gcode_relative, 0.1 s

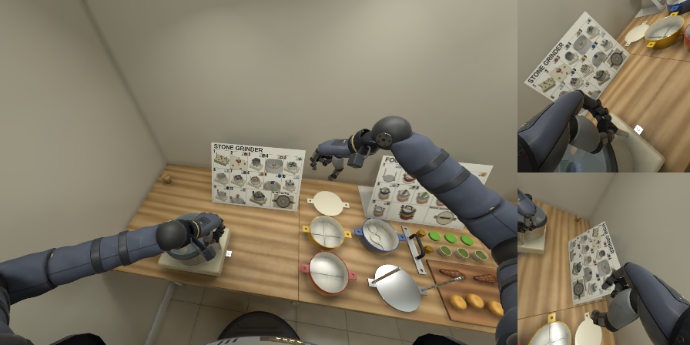R 530 -200 377, 0 0 -100, 70 71 0, 27, tips 14 18 124, 15 75 126, 6 44 74, -10 40 66, -22 39 60. L 407 151 175, 0 0 -100, -86 50 0, 17, tips 17 -30 124, 24 -60 125, 6 -65 125, -10 -43 56, -22 -42 51. Base. Head 0 49. Camera 128 0 829, 66 0 -75, 0 -100 0

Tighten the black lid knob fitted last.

T1 G91 G1 X0.0 Y0.0 Z0.0 A0.0 B0.0 C0.0 S27.1
T2 G91 G1 X-0.1 Y0.4 Z0.1 A0.0 B0.0 C-1.6 S2.0
